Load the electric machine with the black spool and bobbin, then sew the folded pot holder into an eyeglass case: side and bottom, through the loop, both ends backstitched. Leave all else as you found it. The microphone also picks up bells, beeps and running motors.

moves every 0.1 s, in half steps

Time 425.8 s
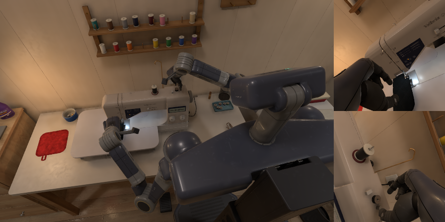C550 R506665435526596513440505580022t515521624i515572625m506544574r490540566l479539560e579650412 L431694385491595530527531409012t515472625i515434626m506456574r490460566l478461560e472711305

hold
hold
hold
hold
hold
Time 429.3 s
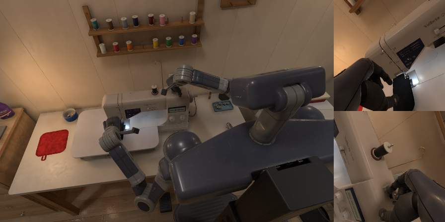C550 R506672426526596513440505580022t515521624i515572625m506544574r490540566l479539560e578655411 L431694385491595530527531409012t515472625i515434626m506456574r490460566l478461560e472711305

Ri500501500
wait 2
R500500498
R500502498i500501501
R500504498
R500506498
R498504498i501502500
R496502499
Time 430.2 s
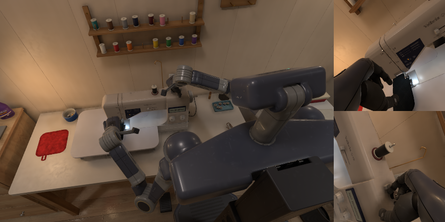C550 R505673426526596513440505580022t515521624i515572626m506544574r490540566l479539560e577656411 L431694385491595530527531409012t515472625i515434626m506456574r490460566l478461560e472711305

R496500499
R498500498i500501500
R498498498
R498498498
R498498498
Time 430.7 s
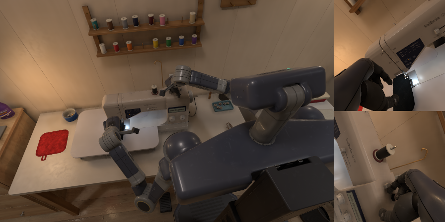C550 R504673426526596513440505580022t515521624i516573626m506544574r490540566l479539560e576656411 L431694385491595530527531409012t515472625i515434626m506456574r490460566l478461560e472711305

R499498496i499499500
R499498496
R498498498
R498498500
R497498497
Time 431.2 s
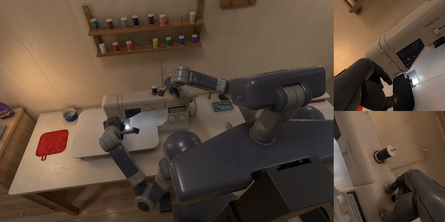C550 R503673426526596513440505580022t515521624i515572625m506544574r490540566l479539560e575655410 L431694385491595530527531409012t515472625i515434626m506456574r490460566l478461560e472711305

R497500497e498492500
R497500497i501501500
R495500497
hold
R503500497i501503500
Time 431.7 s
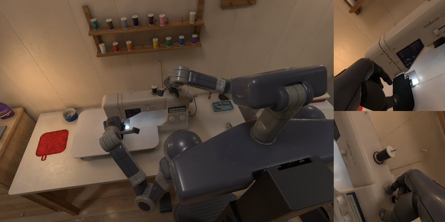C550 R502673426526596513441505580021t515521624i515570625m506543574r490540566l479539560e575654410 L431694385491595530527531409012t515472625i515434626m506456574r490460566l478461560e473711306

hold
Ri501503500
hold
Ri501504501
hold
R501500496
R503498497
R505490497
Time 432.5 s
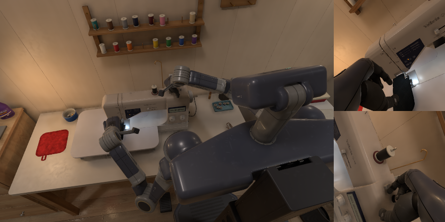C550 R503673425526596513441505580022t515521624i515572625m506544574r490540566l479539560e576654410 L431694385491595530527531409012t515472625i515434626m506456574r490460566l478461560e472711305

R506478493
R506470491
R506468491i499499500
R506468493i499498500
R506468493
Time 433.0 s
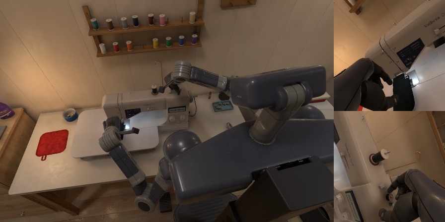C550 R503666424526596513440505580023t515521624i515574626m506544574r490540566l479539560e574651410 L431694385491595530527531409012t515472625i515434626m506456574r490460566l478461560e472711305

R503476495
R503488497
hold
hold
B497500499
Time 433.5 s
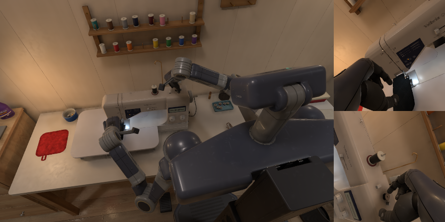C550 R504663423526596513440505580022t515521624i515573626m506544574r490540566l479539560e574649410 L431694385491595530527531409012t515472625i515434626m506456574r490460566l478461560e472711306

B487500499
B473500498
B460500496
B449500495
B443500495
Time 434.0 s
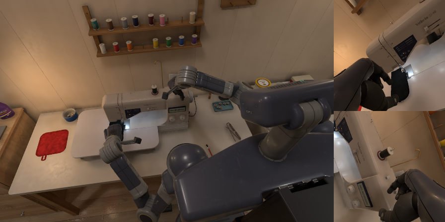C550 R508663411526596513441505581022t515521624i515573626m506544574r490540566l479539560e579649393 L434694373491595530526531408012t515472625i515434626m506456574r490460566l478461560e476711290

B443500494
B447501494
B454501496
B465500497
B479500498
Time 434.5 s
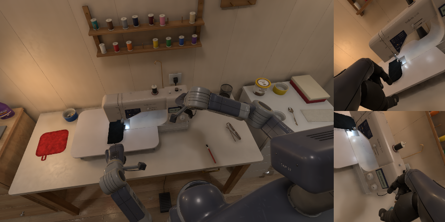C550 R516663383526596513442505582022t515521624i515573626m506544574r490540566l479539560e586649367 L442694347492595530524531408012t515472625i515434626m506456574r490460566l478461560e481711266

hold
hold
hold
hold
hold
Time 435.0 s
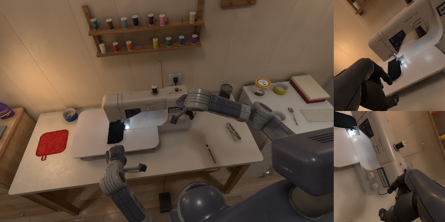C550 R516663382526596512443506582022t515521624i515573626m506544574r490540566l479539560e586649365 L442695345492595530524531408012t515472625i515434626m506456574r490460566l478461560e482711264

hold
hold
hold
R502500500
Re494508497 L502498498
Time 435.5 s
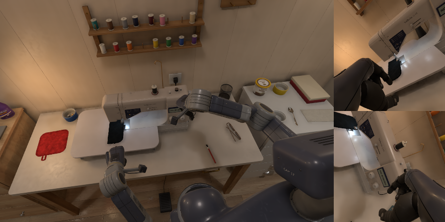C550 R516663381526596512443505582022t515521624i515573626m506544574r490540566l479539560e586649365 L442694345492595530524531408012t515472625i515434626m506456574r490460566l478461560e482711264

Re489518494
Re486526489 Le502498500
R502510498499502504500 L510500500500502500500
R504528499498504512500 L524504502500504500500e521510518
R506538501495506515500 L532506504500504502500e522518522
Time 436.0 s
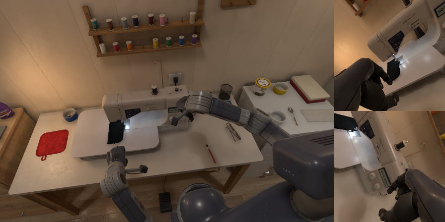C550 R516665380524596511443504582022t515521624i515573626m506544574r490540566l479539560e586656364 L444695345492595530523531408012t515472625i515434626m506456574r490460566l478461560e484712265

R505538505495508517500 L534506504498506502500e521514520
R504540503494508519500 L534508504498506500500e523514520
R502540502494506519500 L536508505498506500500e523512518
R504540503494506519500 L538506505498506502500e521510510
R505540505494508519500 L540508505500508502500e519508506
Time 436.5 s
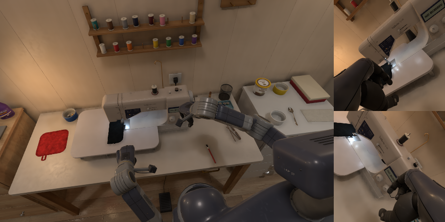C550 R516677382506600504449499586022t515521624i515573626m506544574r490540566l479539560e593668364 L454697347493596529517530406012t515472625i515434626m506456574r490460566l478461560e490715270

R505540505494508521500 L541508508500508500500
R505538505494508523500 L541508508498508500500
R507536505494510523500 L543510508498508502500
R508534503494510523500 L547510509498508502500
R507530505495510526500e527558473 L551510509498508500500
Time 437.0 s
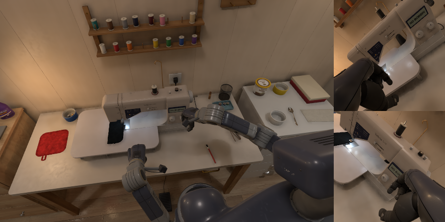C550 R516687383487599499456495590022t515521624i515573626m506544574r490540566l479539560e601683361 L464700349495596528511528405012t515472625i515434626m506456574r490460566l478461560e496718271

R509526508495514526500e524560468 L551510509498508500500
R515526507495516526500 L551512509498510502500
R519524508495518526500 L555514508498510502500
R526522511497520526500 L559514509498510502500
R533522510497520528500 L559514509498510502500
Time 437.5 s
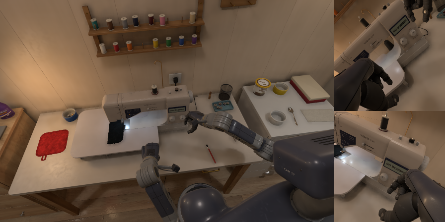C550 R518694385463593498472491596022t515521624i515573626m506544574r490540566l479539560e609698352 L478704352496596526502526404012t515472625i515434626m506456574r490460566l478461560e506720273

R539522509495520528500 L559512509498512502500
R543520512495520528500 L561512509498512500500
R545516512497520530500 L561514509498510500500
R547516509497520530500 L561514509498510502500
R552516507497522528500 L561514509498512502500
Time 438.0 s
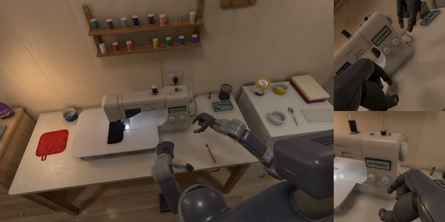C550 R530700390437577504496491599022t515521624i515573626m506544574r490540566l479539560e620712335 L496708356498597524491524403012t515472625i515434626m506456574r490460566l478461560e517721274

R553514508500526524500 L561512511500512502500
R557512509502528523500 L561514511500512500500
R561512509502528523500 L561514509498512500500
R565512510502528523500 L561514509498510502500e528496493
R569510511504528521500 L561516511498510502500e526496493
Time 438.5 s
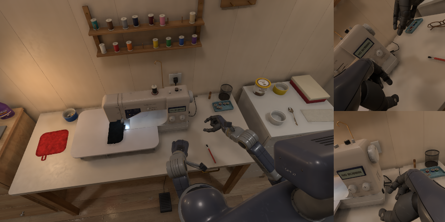C550 R546703394424561523523493597022t515521624i515573626m506544574r490540566l479539560e625720312 L513712359500597522480522404012t515472625i515434626m506456574r490460566l478461560e526721272

R572508509504526521500 L557516511498510500500e518498493
R572508505502526521500 L555516510498510500500e509498494
R573506501502524521500 L553514510498510502500
R571504499503524519500 L550512507498510502500
R568502496503524515500 L547512509500510500500
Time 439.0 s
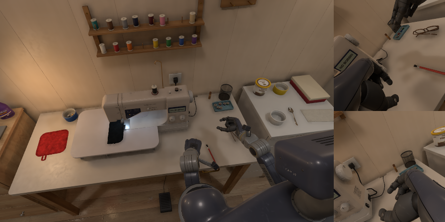C550 R566704396422545543547497588022t515521624i515573626m506544574r490540566l479539560e622721288 L528717362500598520471519406012t515472625i515434626m506456574r490460566l478461560e527721271

R564502494506524511500 L547512509500508500500
R563500489506524509500 L545512508498508500500
R561502487506524509500 L541510508498508500500
R560500485507524507500 L539510507500508500500
R558498484505522507500e469478449 L538508505500508500500
